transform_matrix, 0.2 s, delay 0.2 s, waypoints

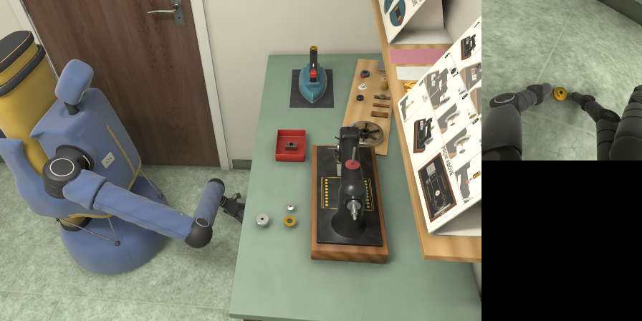R 690 166 26, 75 7 -66, 30 -92 25, 84, tips 0 -29 175, 15 127 155, -15 28 178. Base. Camera 1082 -1147 1801, -21 68 -70, 97 21 -9
matrix: 0.593 0.302 0.747 0.690 0.383 -0.921 0.068 0.166 0.709 0.245 -0.661 0.026; gripper: 0.084; thumb: 0.000 -0.029 0.175; index: 0.015 0.127 0.155; middle: -0.015 0.028 0.178
base: 0.000 0.000 0.000

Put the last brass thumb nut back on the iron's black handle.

matrix: 0.592 0.301 0.747 0.690 0.385 -0.921 0.066 0.167 0.708 0.248 -0.661 0.024; gripper: 0.096; thumb: 0.000 -0.041 0.176; index: 0.015 0.128 0.154
base: -0.001 0.000 0.000
